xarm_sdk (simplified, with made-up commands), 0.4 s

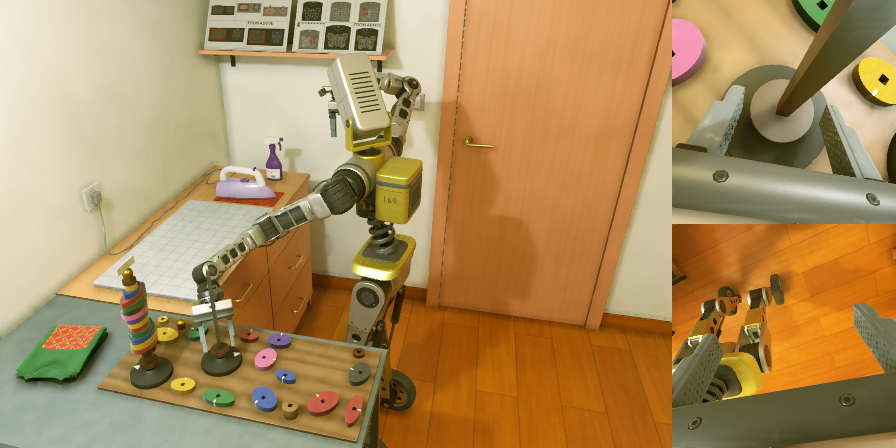R 273 -297 1256, 0 0 -100, 0 -100 0, 110. L 247 609 907, -46 49 -74, 72 69 1, 65. Base. Camera -535 1504 1894, 37 -80 -47, -91 -41 -2
right.set_servo_cartesian([272.7, -297.2, 1255.8, -180.0, 0.0, -0.1])
right.set_gripper_position(850)
left.set_servo_cartesian([247.0, 609.5, 907.1, 179.5, -42.3, 134.0])
left.set_gripper_position(499)
base.move(0.0, 0.0, 0.0)

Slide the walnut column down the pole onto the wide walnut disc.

right.set_servo_cartesian([272.6, -297.4, 1255.8, -180.0, 0.0, -0.1])
left.set_servo_cartesian([254.5, 604.8, 915.2, 179.5, -42.3, 133.9])
left.set_gripper_position(508)
base.move(-0.1, 0.0, 0.0)
